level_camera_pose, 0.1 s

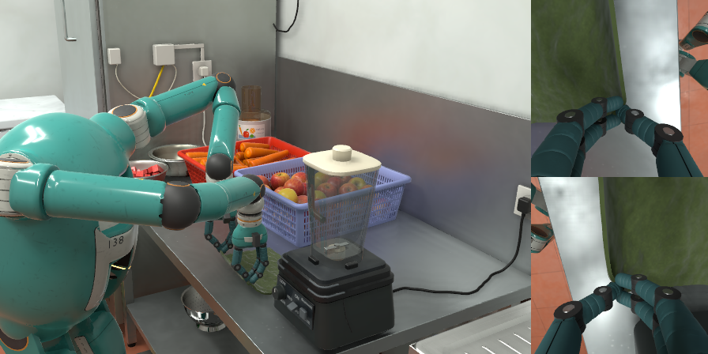R -32 729 1320, 0 100 0, 90 0 43, 0, tips 0 -6 146, 12 3 146, -12 2 146. L -115 728 1487, 1 100 2, -97 1 -25, 0, tips 0 4 146, 12 -4 146, -12 -5 147. Camera 782, 0 33 94, 100 -1 0
R492682580500600500590500543000t500500500i500500500m500500500 L471682622501600502403501475000t500500500i500500500m500500500

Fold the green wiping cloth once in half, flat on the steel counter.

R495676582503600501590497543000t500529481i500478487m500479487 L474676623505600502403505475000t500471481i500521489m500522488
